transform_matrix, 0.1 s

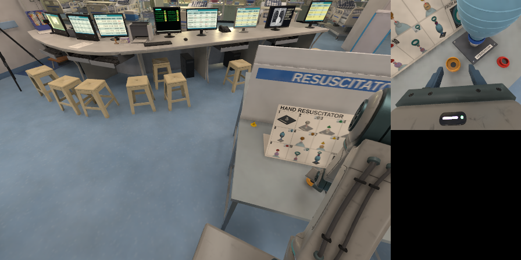R 537 -179 92, 58 -28 -76, -44 -90 -1, 62. Base. Camera -2 184 735, 65 30 -70, 42 -91 0
matrix: 0.681 -0.441 0.584 0.537 -0.341 -0.897 -0.281 -0.179 0.648 -0.008 -0.762 0.092; gripper: 0.062
base: 0.000 0.000 0.000

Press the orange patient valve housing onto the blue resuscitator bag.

matrix: 0.685 -0.439 0.582 0.541 -0.340 -0.899 -0.277 -0.172 0.644 -0.008 -0.765 0.083
